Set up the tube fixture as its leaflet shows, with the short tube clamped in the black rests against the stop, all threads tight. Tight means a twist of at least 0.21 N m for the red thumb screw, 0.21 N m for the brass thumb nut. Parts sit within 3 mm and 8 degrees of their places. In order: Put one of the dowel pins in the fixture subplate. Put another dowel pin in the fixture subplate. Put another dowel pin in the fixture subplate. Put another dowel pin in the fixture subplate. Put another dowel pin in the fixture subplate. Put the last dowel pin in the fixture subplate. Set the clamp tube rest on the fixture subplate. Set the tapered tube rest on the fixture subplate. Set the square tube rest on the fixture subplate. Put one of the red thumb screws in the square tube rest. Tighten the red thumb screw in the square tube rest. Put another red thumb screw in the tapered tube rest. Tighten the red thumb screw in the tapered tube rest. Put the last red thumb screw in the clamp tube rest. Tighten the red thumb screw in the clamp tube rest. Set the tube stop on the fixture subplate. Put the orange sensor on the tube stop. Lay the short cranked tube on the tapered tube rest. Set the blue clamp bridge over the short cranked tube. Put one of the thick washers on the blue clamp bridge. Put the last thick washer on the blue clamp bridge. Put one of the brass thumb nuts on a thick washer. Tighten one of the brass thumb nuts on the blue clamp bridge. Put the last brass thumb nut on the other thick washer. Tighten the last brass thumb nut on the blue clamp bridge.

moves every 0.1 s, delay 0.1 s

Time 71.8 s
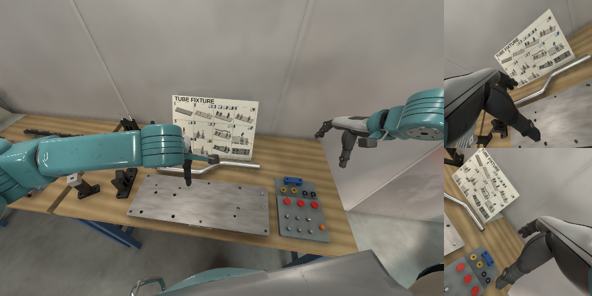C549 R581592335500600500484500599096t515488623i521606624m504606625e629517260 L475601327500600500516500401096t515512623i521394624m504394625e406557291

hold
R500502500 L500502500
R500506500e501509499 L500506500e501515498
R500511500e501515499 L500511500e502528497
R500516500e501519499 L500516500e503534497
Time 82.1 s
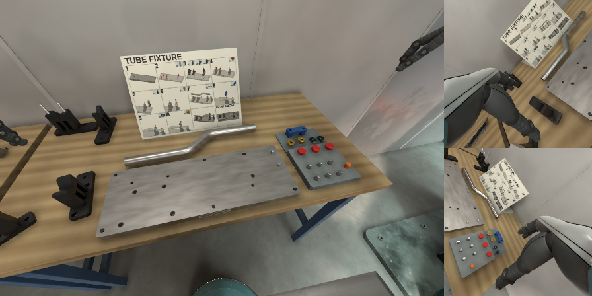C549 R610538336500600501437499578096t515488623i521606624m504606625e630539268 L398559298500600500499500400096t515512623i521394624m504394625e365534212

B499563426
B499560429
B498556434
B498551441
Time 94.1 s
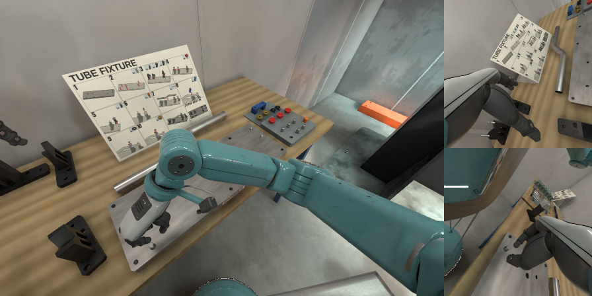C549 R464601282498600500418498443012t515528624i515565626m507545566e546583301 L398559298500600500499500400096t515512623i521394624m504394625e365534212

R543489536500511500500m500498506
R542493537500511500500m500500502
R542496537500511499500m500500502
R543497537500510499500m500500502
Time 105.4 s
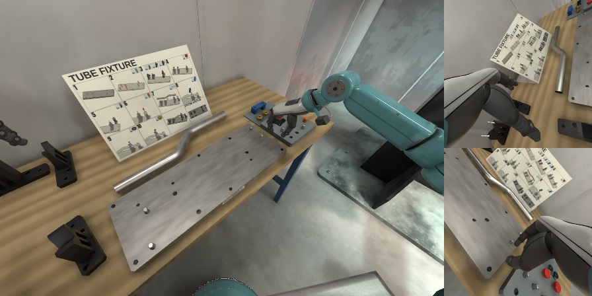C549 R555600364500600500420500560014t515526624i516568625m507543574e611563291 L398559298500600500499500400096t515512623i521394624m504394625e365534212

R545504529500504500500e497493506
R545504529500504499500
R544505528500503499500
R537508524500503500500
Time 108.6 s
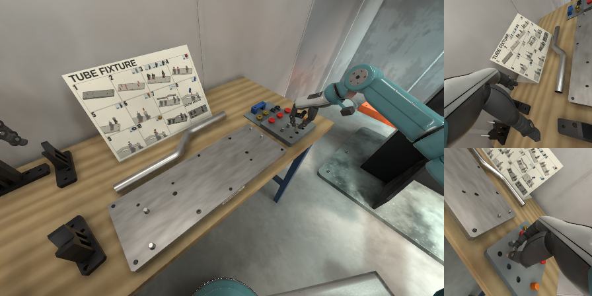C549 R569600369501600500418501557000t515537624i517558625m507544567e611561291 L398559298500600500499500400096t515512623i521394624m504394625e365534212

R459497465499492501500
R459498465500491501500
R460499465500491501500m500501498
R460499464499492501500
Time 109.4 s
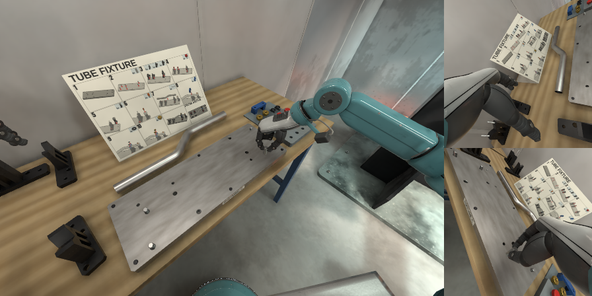C549 R533599339500600500407500536000t515537624i517558625m507545563e611565289 L398559298500600500499500400096t515512623i521394624m504394625e365534212

R461500466500492501500
R460501466500492500500
R460502466500492500500
R460503465499492501500
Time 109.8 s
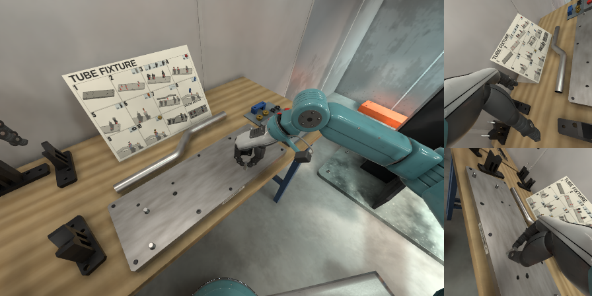C549 R514599323500600500403500523000t515537624i517558625m507545563e601570296 L398559298500600500499500400096t515512623i521394624m504394625e365534212

R460503465499492501500t502510497
R460504465500492500500
R460505465500492500500
R462506467500492501500
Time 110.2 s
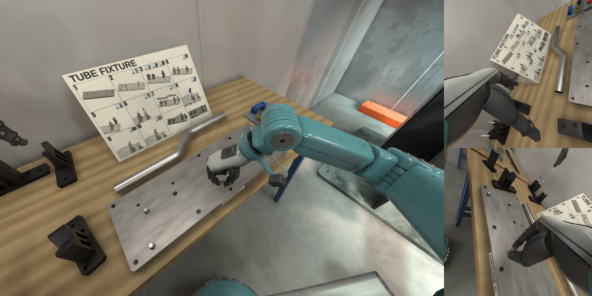C549 R498601310500600500401500513000t516537624i517558625m507545563e590575300 L398559298500600500499500400096t515512623i521394624m504394625e365534212

R469510473500493501500
R478512481500495500500
R488508490
hold
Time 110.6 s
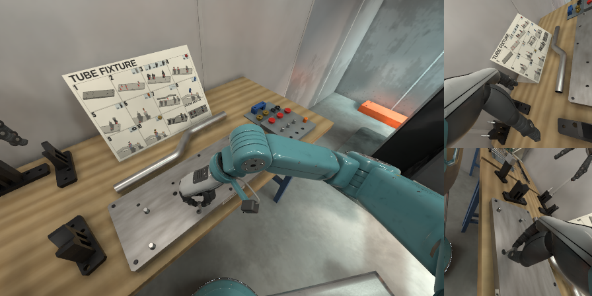C549 R485605298499600500400499503000t516537624i517558625m507545563e577580302 L398559298500600500499500400096t515512623i521394624m504394625e365534212

hold
hold
hold
R502502500499499503500
R504505501499499505500
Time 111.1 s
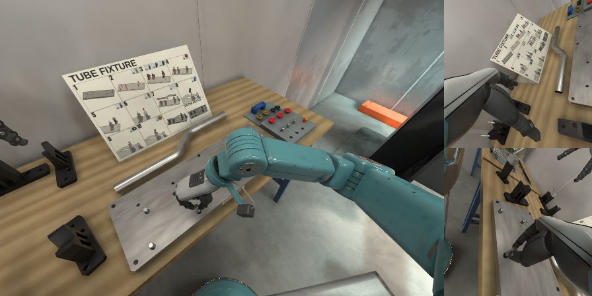C549 R484605297499600500400499503000t516537624i517558625m507545563e576580302 L398559298500600500499500400096t515512623i521394624m504394625e365534212

R503508501500500504500
R501511500
R500512500
R500511500
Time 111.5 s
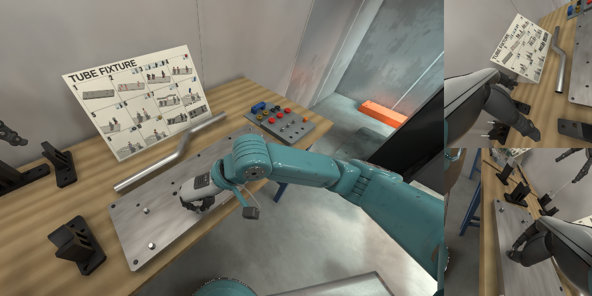C549 R485609297494600499400494502000t516537624i517558625m507545563e580583298 L398559298500600500499500400096t515512623i521394624m504394625e365534212

R500507500
hold
hold
Rt501505499i500495499
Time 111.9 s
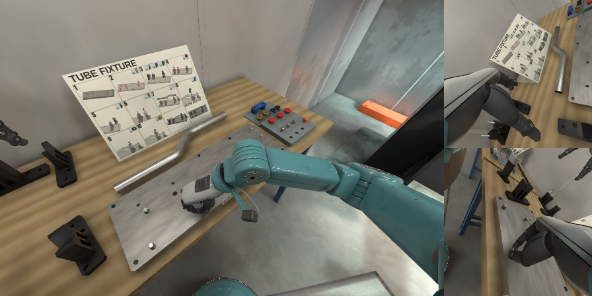C549 R484611298494600499400494502000t516537624i517559625m507545563e580584298 L398559298500600500499500400096t515512623i521394624m504394625e365534212

Rt501500500i500499500
Rt500499500i500501500
R501498500t500498500i500501500
R503488503t500497500i500502500
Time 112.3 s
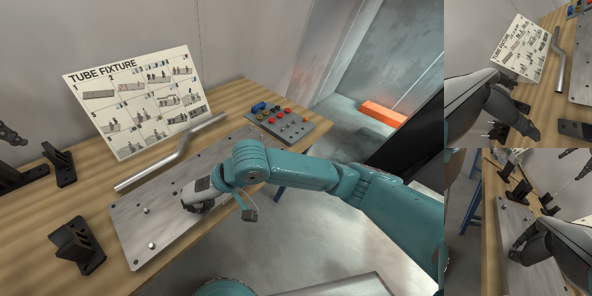C549 R484611298494600499400494502001t516536624i516560626m507545563e580584298 L398559298500600500499500400096t515512623i521394624m504394625e365534212

R507477508500501500500t500497500i500502500
R518476519500503500500t500492500i500507499m500499504
R529482531500504499500t499493500i499505499
R535488537500505499500i499504500m500498507
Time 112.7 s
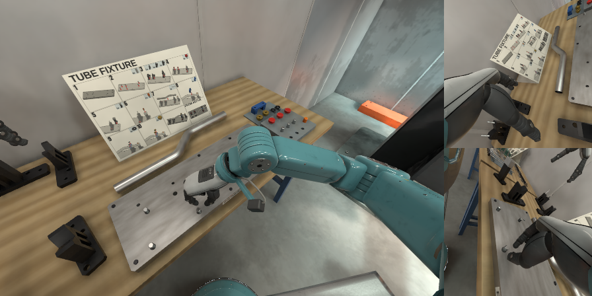C549 R488604302494600499400494504007t516532624i516564625m507544564e584579300 L398559298500600500499500400096t515512623i521394624m504394625e365534212

R536492539500505499500m499500506
R536495540500505499500m499500506
R536496540500505499500m500501504
R536497539500505499500
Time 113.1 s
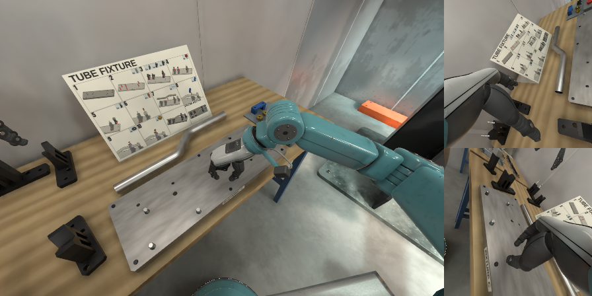C549 R504600318496600500401496511013t515527624i515568625m506543571e596573298 L398559298500600500499500400096t515512623i521394624m504394625e365534212

R536498539500505499500
R536499540500504499500
R536499540500504499500
R536500539501505499500
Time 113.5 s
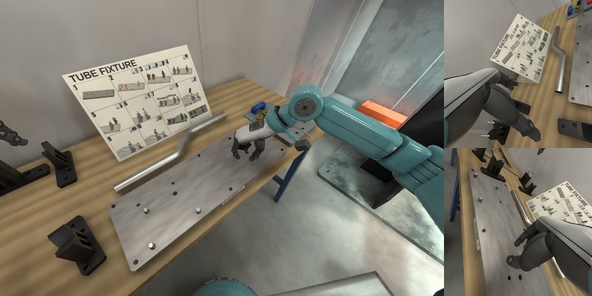C549 R522599337497600499402497519014t515527624i515568625m507544574e604567295 L398559298500600500499500400096t515512623i521394624m504394625e365534212

R536501539501505499500
R537502539500505499500
R537502539500505499500
R536503540500505499500
